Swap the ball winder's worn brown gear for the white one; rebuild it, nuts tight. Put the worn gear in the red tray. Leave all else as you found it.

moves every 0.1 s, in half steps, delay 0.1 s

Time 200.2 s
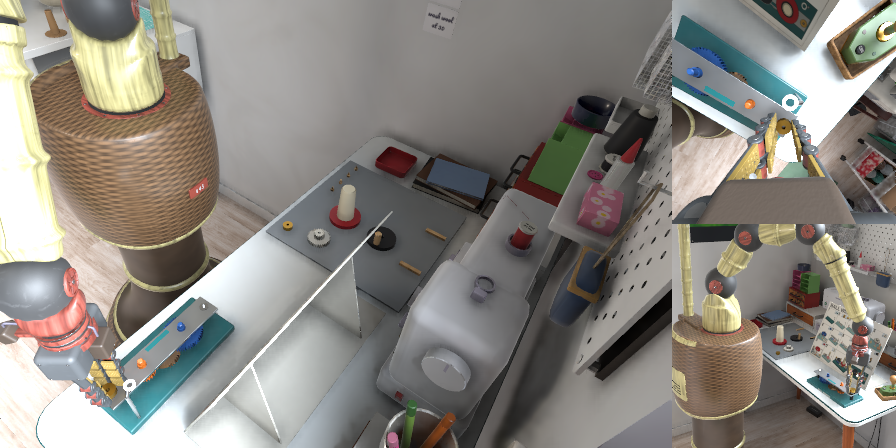C545 R423677327500600501522500403022e411522385

R497496503497398500500
R497496503498400501500
R497496503498400501500
R496496501498398501500
R496496501498406501500
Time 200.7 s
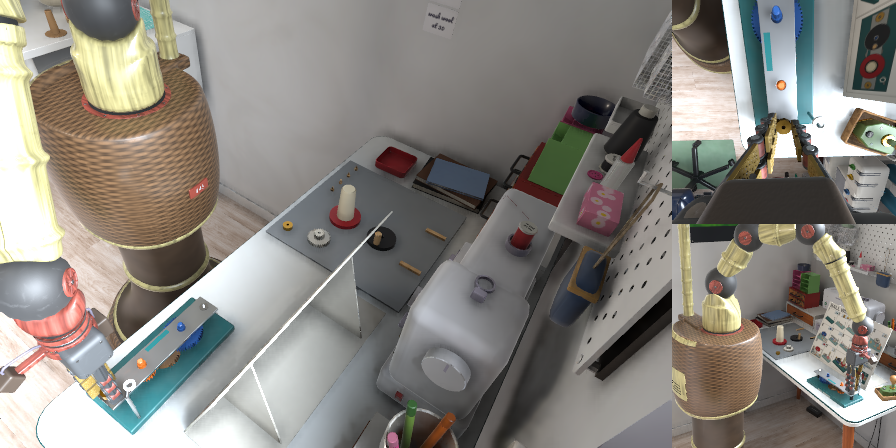C545 R423677327501600501592500461022e411522385

R496496501498440501500
hold
hold
hold
R500496503500500500500
hold
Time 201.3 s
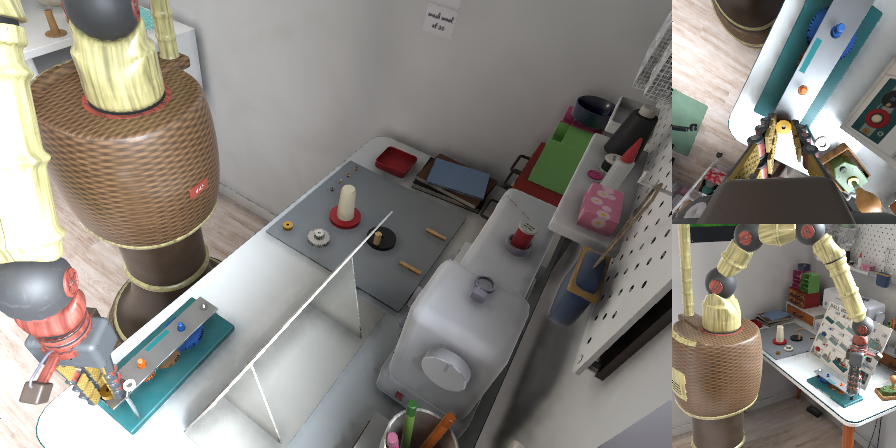C545 R423677327501600501600499496022e411522385

hold
hold
R500496503
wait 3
R498496501500500500514
R496496501498508501507
R496496501498542501500
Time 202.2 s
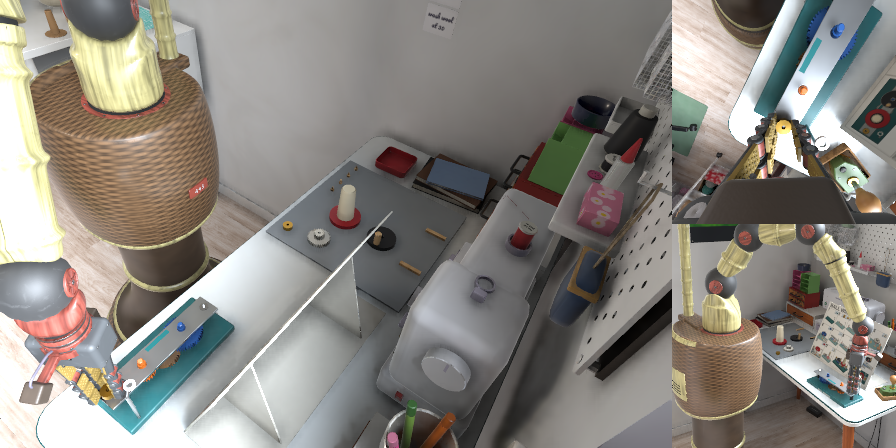C545 R423677327500600501600500496022e411522385

R496496501500580500500
R498496501500598500500
R500496503500600500500
R500496503500600500500
R500496503500600500500
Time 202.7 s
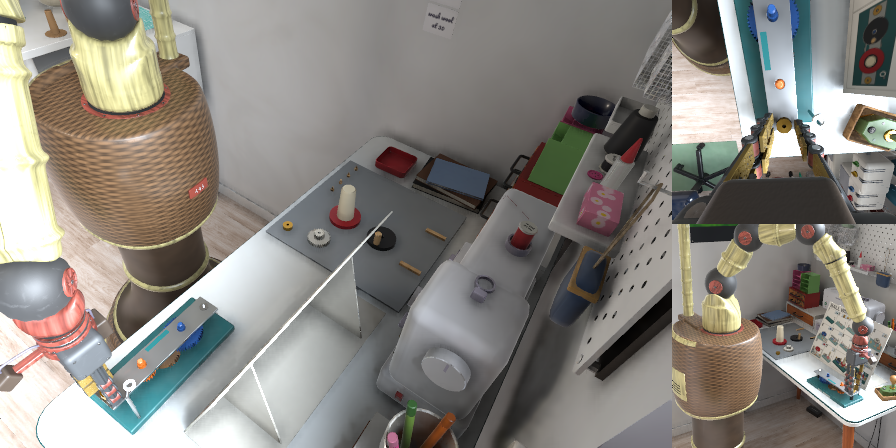C545 R422677327500600500568500427029e411522385

R500496503500600500500
R500496503500600500500
R500496503500600500500
R500496503500600500487
R498496501500600500500
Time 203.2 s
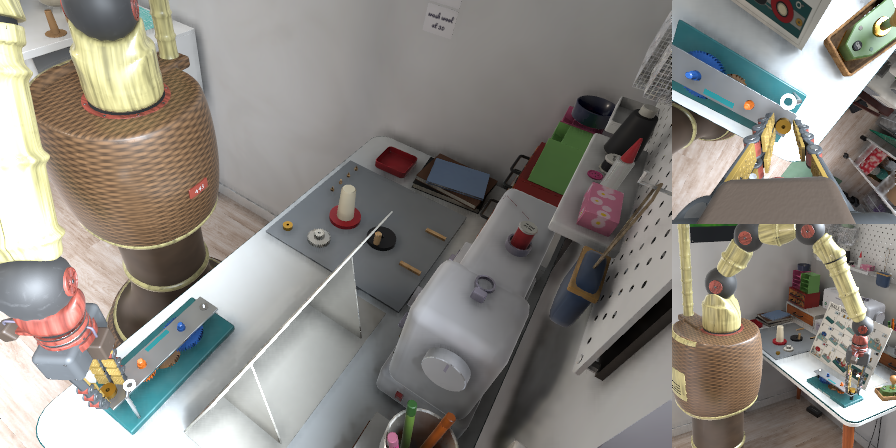C545 R422677327500600500481500402029e411522385

R498498501500588500500
R500498503500518500500
R500496503500440500500
R498494501499404498500
R497494500499398498500
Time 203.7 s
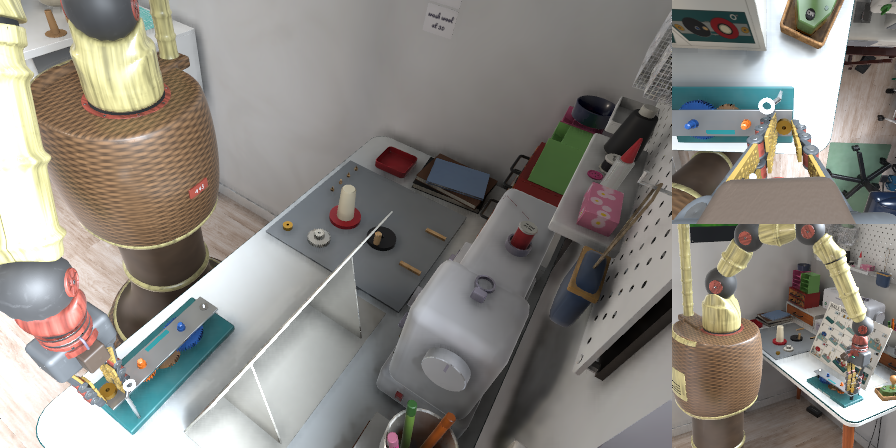C545 R423678327500600501466501406023e411522385

R497494500498398501500
R497494500498398501500
R497494500497398500500
R497494500497398500500
R497494500497398500500
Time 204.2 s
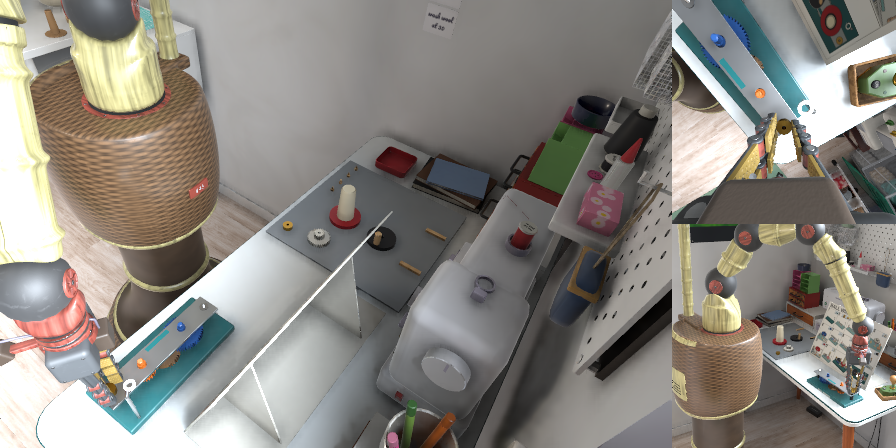C545 R423677327501600501556501417022e411522385

R497494500497398500500
R497494500497398500500
R497494500497404500515
R497494500497440500507
R497494500497486500500
